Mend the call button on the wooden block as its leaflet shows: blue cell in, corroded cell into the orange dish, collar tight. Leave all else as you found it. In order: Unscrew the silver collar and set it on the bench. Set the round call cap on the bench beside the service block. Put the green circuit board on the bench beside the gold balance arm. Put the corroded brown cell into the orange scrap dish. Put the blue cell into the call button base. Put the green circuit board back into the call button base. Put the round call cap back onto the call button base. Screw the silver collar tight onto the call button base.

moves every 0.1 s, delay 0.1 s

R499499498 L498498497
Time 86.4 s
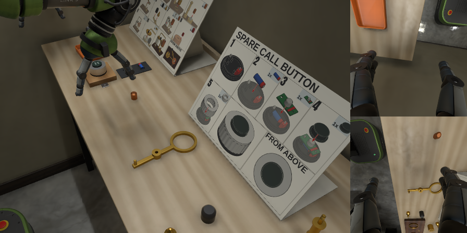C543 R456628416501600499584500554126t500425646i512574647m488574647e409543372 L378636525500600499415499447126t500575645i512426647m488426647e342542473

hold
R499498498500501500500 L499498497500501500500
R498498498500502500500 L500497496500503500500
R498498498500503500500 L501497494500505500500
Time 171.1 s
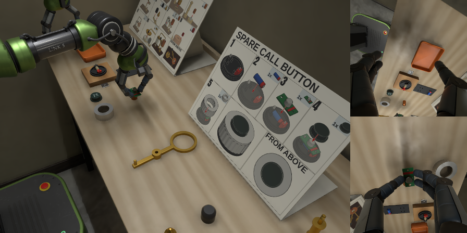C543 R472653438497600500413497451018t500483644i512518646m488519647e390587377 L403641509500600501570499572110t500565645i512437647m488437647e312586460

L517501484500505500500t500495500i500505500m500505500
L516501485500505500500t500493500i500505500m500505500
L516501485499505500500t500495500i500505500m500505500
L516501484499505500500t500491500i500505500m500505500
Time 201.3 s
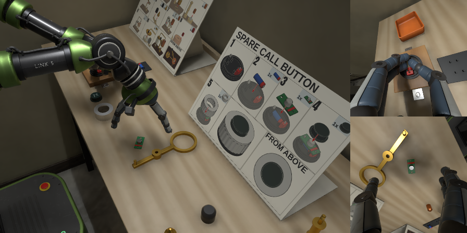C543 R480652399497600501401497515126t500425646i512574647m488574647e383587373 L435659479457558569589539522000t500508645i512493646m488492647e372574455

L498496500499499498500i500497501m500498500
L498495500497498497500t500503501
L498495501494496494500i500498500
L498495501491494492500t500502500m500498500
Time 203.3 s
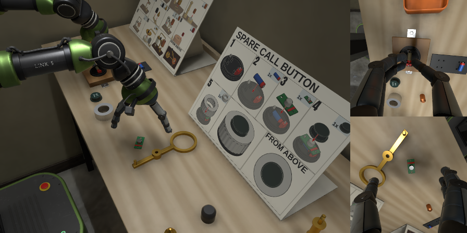C543 R480652399497600501401497515126t500425646i512574647m488574647e383587373 L434653479490599504589507545011t500515645i512487647m488487647e338586467

hold
hold
hold
hold
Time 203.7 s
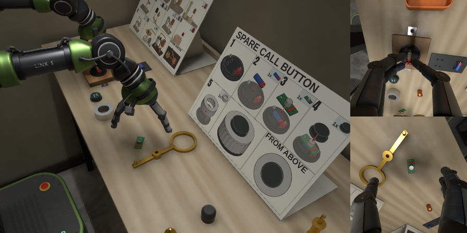C543 R480652399497600501401497515126t500425646i512574647m488574647e383587373 L434653480495600499588505548012t500515646i512486647m488486647e336586467

Lt500503501i500497501m500497501
Lt500517505i500483505m500483505
Lt500534505i500466504m500466504
Lt500546501i500455501m500452500
Lt500542496i500461497m500461497
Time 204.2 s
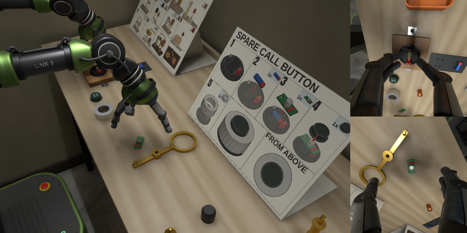C543 R480652399497600501401497515126t500425646i512574647m488574647e383587373 L434653480495600499588505548045t500532650i512470651m488470651e336586467

Lt500527495i500472495m500472495
Lt500513496
hold
Lm500498499
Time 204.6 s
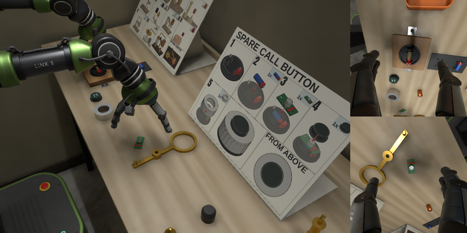C543 R480652399497600501401497515126t500425646i512574647m488574647e383587373 L434653480495600499588505548126t500574647i512429648m488428648e336586467

Lt500499500i500500499m500501500
L499499500499500500500
Lt500497500
Lt500499500
L499500500t500498499i500503500m500502499
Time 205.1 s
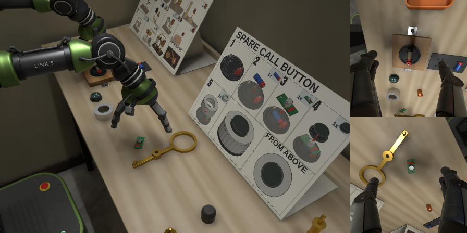C543 R480652399497600501401497515126t500425646i512574647m488574647e383587373 L434653480495600498588506548126t500573646i512428647m488428647e336586467

Lt500496499i500505500m500503499
L499501500t500489499i500511500m500510499
L499501500t500498500i500501500m500501500
Lt500498500i500501500m500501500
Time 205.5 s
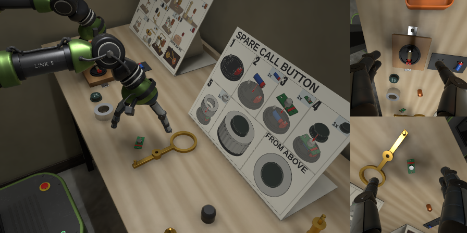C543 R480652399497600501401497515126t500425646i512574647m488574647e383587373 L434653480495600498588506548112t500565645i512436647m488435647e336586467

L499501500t500495500i500504500m500505500
Lt500488500i500511500m500512500
Lt500488500i500511500m500511500
Lt500488500i500511500m500511500
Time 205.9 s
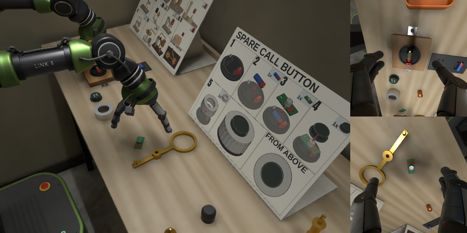C543 R480652399497600501401497515126t500425646i512574647m488574647e383587373 L434653480495600498588506548099t500558646i512442647m488442647e336586467

L499500500t500495500i500510500m500510500
L499500500499500500500t500493499i500511497m500511498
Lt500495500i500504500m500504500
L499500500t500489491i500506496m500506497
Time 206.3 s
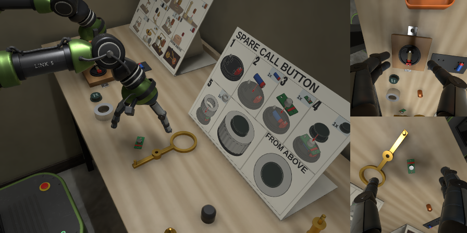C543 R480652399497600501401497515126t500425646i512574647m488574647e383587373 L434654480495600497588506548076t500548645i512455645m488455646e336586467

Lt500494494i500506493m500507493
L498501500t500490488i500511488m500511488
Lt500499500i500501499m500501499
Lt500498497i500501497m500501497
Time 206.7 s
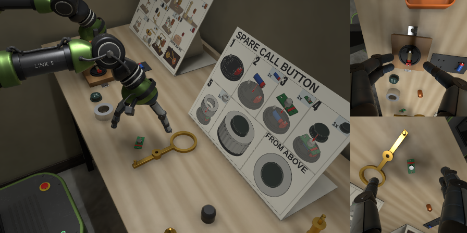C543 R480652399497600501401497515126t500425646i512574647m488574647e383587373 L434654480494600497588506548055t500537636i512465637m488465637e336586467

L499500500t500496494i500504494m500503494
Lt500496493i500504493m500509491
Lt500496495i500504495m500504494
Lt500496498i500504498m500503498
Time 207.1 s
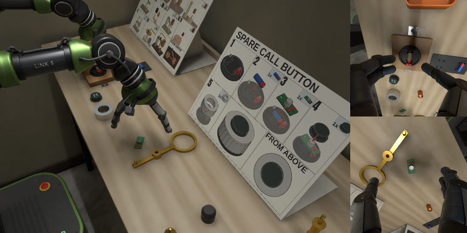C543 R480652399497600501401497515126t500425646i512574647m488574647e383587373 L434654480494600497588506548048t500533631i512468632m488469631e336586467

Lt500499499i500501499m500499500
Lt500499500i500501500m500501500
Lt500499500i500501500
hold
hold
Lt500499500i500501500m500501500
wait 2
L499501500t500499500i500501500
L499502500m500501500
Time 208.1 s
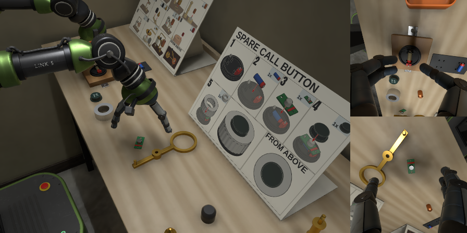C543 R480652399497600501401497515126t500425646i512574647m488574647e383587373 L434654480494600497588506548041t500529629i512471631m488471630e336586467

L499503500
L499504500500501499500t500499500i500501500
L499504500t500497500i500503500m500503500
L499505500t500495500i500505500m500505500
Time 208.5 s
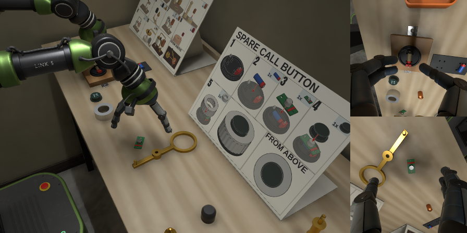C543 R480652399497600501401497515126t500425646i512574647m488574647e383587373 L434655480495600497588506547039t500528629i512472631m488472630e336586467

L499505500t500495500i500505500m500505500
L499505500t500495500i500505500m500505500
L500505500t500495500i500505500m500505500
L499505500t500495500i500505500m500505500
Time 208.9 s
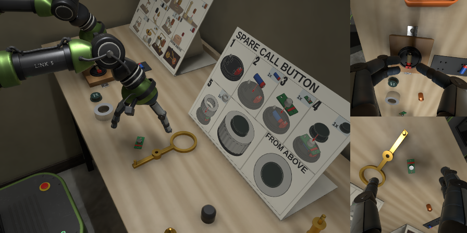C543 R480652399497600501401497515126t500425646i512574647m488574647e383587373 L434657480495600497588506547027t500522629i512478631m488478630e336586467

L499504499t500495500i500505500m500505500
L499503499t500499500i500501500m500501500
Lt500499500i500501500m500501500
Lt500498500i500502500m500502500
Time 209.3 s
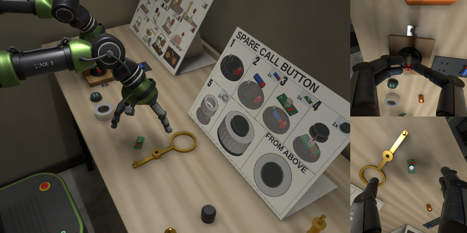C543 R480652399497600501401497515126t500425646i512574647m488574647e383587373 L434659480495600497588506547018t500518629i512482631m488482630e336586467

Lt500499500i500501500m500501500
Lt500499500
Lt500499500i500501500m500501500
hold
hold
Li500501500m500501500
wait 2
L499500500
hold
L499501501
L499502501
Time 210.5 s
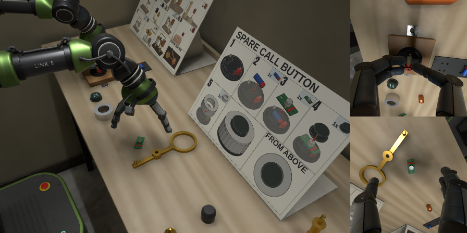C543 R480652399497600501401497515126t500425646i512574647m488574647e383587373 L434659480495600497588506547013t500516629i512485630m488485630e336586467

L499503501
L499503500
L499503500
L499503500
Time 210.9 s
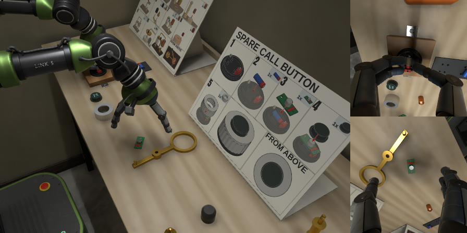C543 R480652399497600501401497515126t500425646i512574647m488574647e383587373 L434660480495600497588506547013t500516629i512485630m488485630e337586467

L498503500
L498503500
L498504499
L499504499
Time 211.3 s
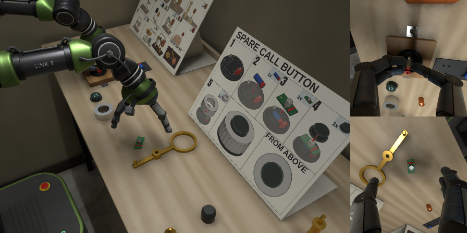C543 R480652399497600501401497515126t500425646i512574647m488574647e383587373 L434662480495600497588506547013t500516629i512485630m488485630e337586467

L499503499
L499502500
hold
hold
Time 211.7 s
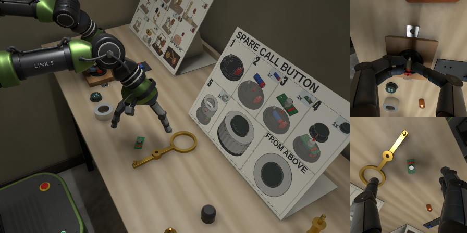C543 R480652399497600501401497515126t500425646i512574647m488574647e383587373 L434663480495600497588506547013t500516629i512485630m488485630e337586467

hold
hold
L499500499
hold
hold
L499499500
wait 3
L500499500
hold
Lt500496500i500504500m500504500
L500499500t500495500i500505500m500505500
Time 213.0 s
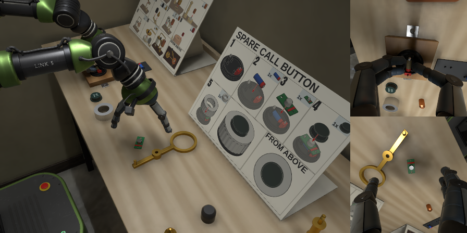C543 R480652399497600501401497515126t500425646i512574647m488574647e383587373 L434663480495600497588506547013t500516629i512485630m488485630e337586467

Lt500495500i500502500
Lt500495500i500499500m500499500
L500499501t500495500m500499499
Lt500500499i500502499m500502499
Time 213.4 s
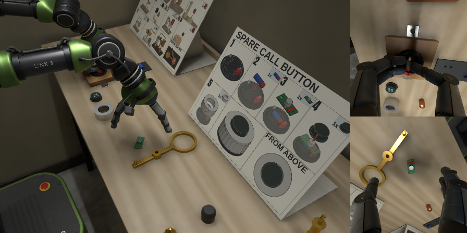C543 R479652399497600501401497515126t500425646i512574647m488574647e383587373 L434663480495600497588506547006t500510629i512487631m488487631e337586467

Lt500501499i500504499m500504499
Lt500501499i500505498
Lt500499500i500504499
Lt500499500i500503499
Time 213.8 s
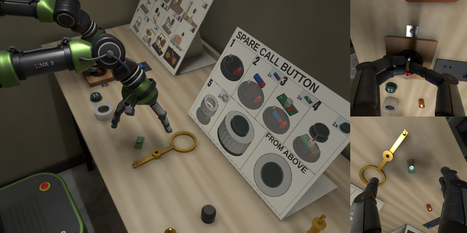C543 R480652399497600501401497515126t500425646i512574647m488574647e383587373 L434663480495600497588506547004t500509629i512486631m488489630e337586467

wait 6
Lt500498499i500505498m500502499
L500500500t500495497i500507497m500504498
Lt500494496i500508496m500505497
hold
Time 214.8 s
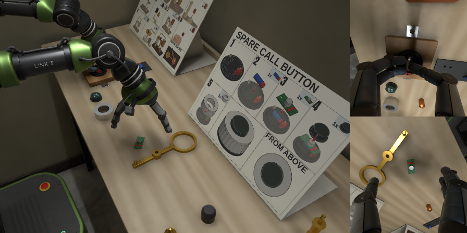C543 R480652399497600501401497515126t500425646i512574647m488574647e383587373 L434663480495600497588506547003t500508628i512487631m488490630e337586467

Li500509495m500506497
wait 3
L500499501
L500498501
L500497501
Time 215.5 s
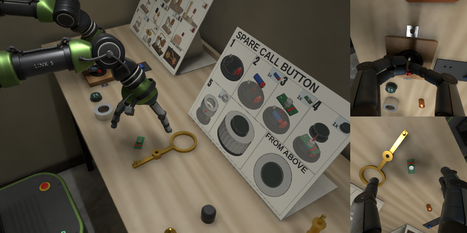C543 R480652399497600501401497515126t500425646i512574647m488574647e383587373 L434663480495600497588506547002t500508628i512487631m488490630e337586467

L500496501
hold
L500498500
Lt500497499i500508497
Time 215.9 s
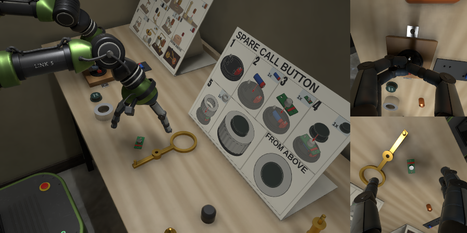C543 R480652399497600501401497515126t500425646i512574647m488574647e383587373 L434662480495600497588506547000t500504625i512488630m488494628e337586467

hold
Lm500502500
Li500508496m500503499
L499500500t500498499m500503499
Li500508496m500503499
hold
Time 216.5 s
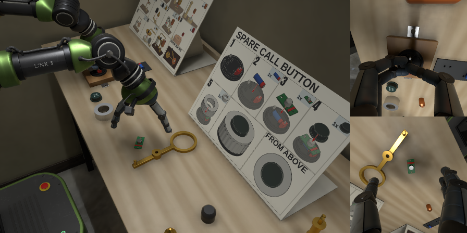C543 R480652399497600501401497515126t500425646i512574647m488574647e383587373 L433662480495600497588506547000t500502625i512490631m488495628e337586467

Lm500503499
hold
L499500500t500498500
Lt500502503i500503499m500499501
Lt500503503i500502499
Lm500499501
hold
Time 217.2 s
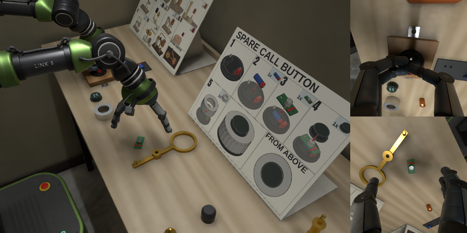C543 R480652399497600501401497515126t500425646i512574647m488574647e383587373 L433662479495600497588506547000t500504627i512491631m488494630e336586467

hold
L499500500
Lt500501501i500503499m500501500
hold
Lt500502501i500502499m500500499
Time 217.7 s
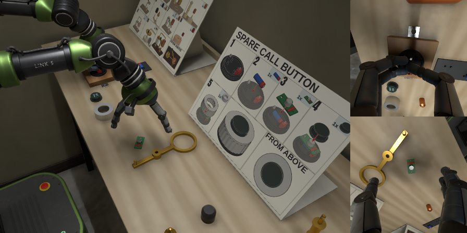C543 R480652399497600501401497515126t500425646i512574647m488574647e383587373 L433662479495600497588506547000t500504627i512491631m488493630e336586467

Lt500506501i500499499m500496500
Lt500512502i500494500m500491501
Lt500514502i500491500m500489501
L499500500t500513502
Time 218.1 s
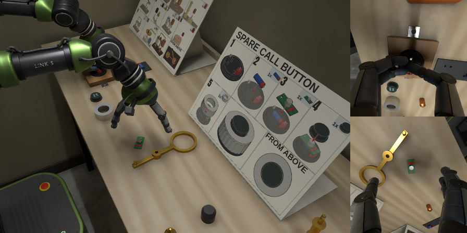C543 R480652399497600501401497515126t500425646i512574647m488574647e383587373 L433662479495600497588506547001t500508627i512489630m488490630e336586467

Lt500506501i500496500
Lt500502500
hold
hold
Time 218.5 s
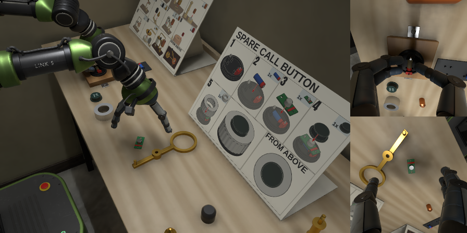C543 R480652399497600501401497515126t500425646i512574647m488574647e383587373 L433662480495600497588506547020t500519629i512482631m488482631e336586467

hold
L500499500
L501498501
hold
L500497501500499500500
L499496500500498500500
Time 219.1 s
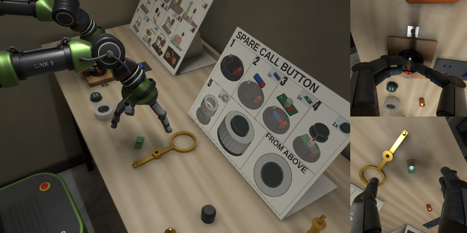C543 R480652399497600501401497515126t500425646i512574647m488574647e383587373 L434662480495600497588506547020t500519629i512482631m488482631e337586467

L499495500500496500500
L499495499500492499500
L499495500499488499500
L500496499499486498500
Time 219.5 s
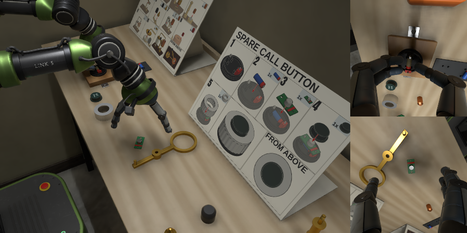C543 R480652399497600501401497515126t500425646i512574647m488574647e383587373 L434660480495600497586506551020t500519629i512482631m488482631e337586467

L501497498499485498500
L502498497499485498500
L502499497499485499500
L502499498500485499500
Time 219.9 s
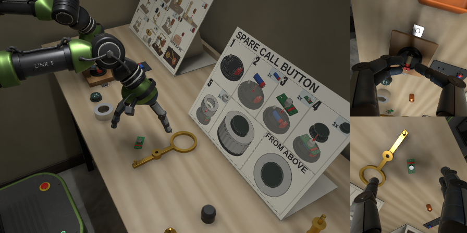C543 R480652399497600501401497515126t500425646i512574647m488574647e383587373 L434659479498600495576505565020t500519629i512482631m488482631e337586467

L502499498500485499500
L502499497499485498500
L502500497499485498500
L501500497499485499500
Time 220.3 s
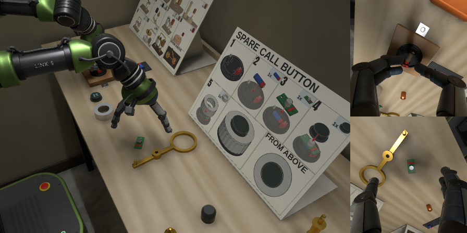C543 R480652399497600501401497515126t500425646i512574647m488574647e383587373 L436659478501600494563504578020t500519629i512482631m488482631e339586467

L502500498500486499500
L501499498500488499500
L501499499500491499500
hold
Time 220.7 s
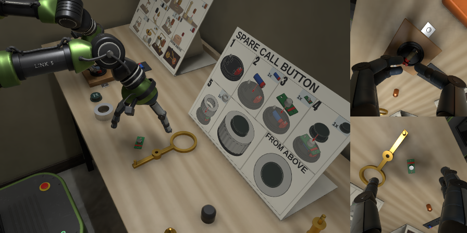C543 R480652399497600501401497515126t500425646i512574647m488574647e383587373 L437659478504600494549504587020t500519629i512482631m488482631e341586467

hold
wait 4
L499500500
L499501500
L498501500
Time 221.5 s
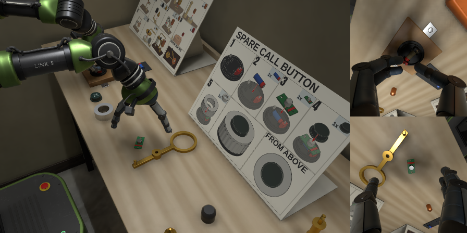C543 R480652399497600501401497515126t500425646i512574647m488574647e383587373 L437660478504600494545504589020t500519629i512482631m488482631e341586466

L498502500
L498502500
L499503500
L499503500
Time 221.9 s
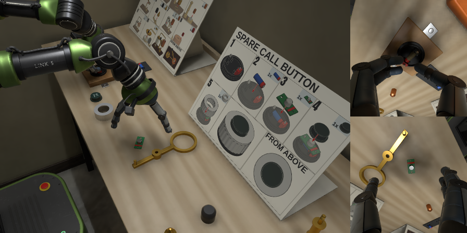C543 R480652399497600501401497515126t500425646i512574647m488574647e383587373 L437661478504600494545504589020t500519629i512482631m488482631e341585466

L499503500
L499503500
L499503500
L499503500
